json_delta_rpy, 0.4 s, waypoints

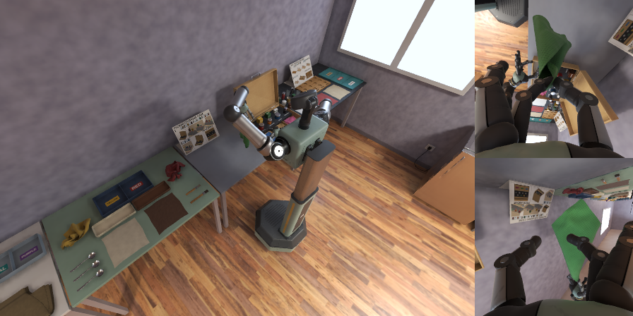R 485 -130 240, 60 77 -22, -79 61 1, 41, tips 0 -30 145, 23 103 129, 0 29 147, -23 102 129. L 543 68 511, 6 -26 -97, 98 21 0, 0, tips 0 7 144, 23 -77 145, 0 -6 148, -23 -78 145. Base. Camera -487 985 1618, 50 -41 -76, -64 -77 -1

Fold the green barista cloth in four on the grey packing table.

{"right": {"position": {"x": -4.5, "y": 0.1, "z": -10.6}, "rotation": {"roll": 2.1, "pitch": -2.1, "yaw": 0.5}, "grip": 0.36, "thumb": {"thumb_x": 0.0, "thumb_y": -1.1, "thumb_z": 0.0}, "index": {"index_x": 0.0, "index_y": -0.3, "index_z": -0.5}, "middle": {"middle_x": 0.0, "middle_y": 2.0, "middle_z": 0.0}, "ring": {"ring_x": 0.0, "ring_y": 0.1, "ring_z": -0.1}}, "left": {"position": {"x": 0.3, "y": -2.7, "z": 2.3}, "rotation": {"roll": 0.3, "pitch": -0.1, "yaw": -0.1}, "thumb": {"thumb_x": 0.0, "thumb_y": -20.8, "thumb_z": -11.2}, "index": {"index_x": 0.0, "index_y": -0.1, "index_z": -0.1}, "middle": {"middle_x": 0.0, "middle_y": 35.3, "middle_z": -23.4}, "ring": {"ring_x": 0.0, "ring_y": -0.2, "ring_z": -0.3}}, "base": {"forward": 0.0, "left": 0.1, "turn_left": 0.0}}
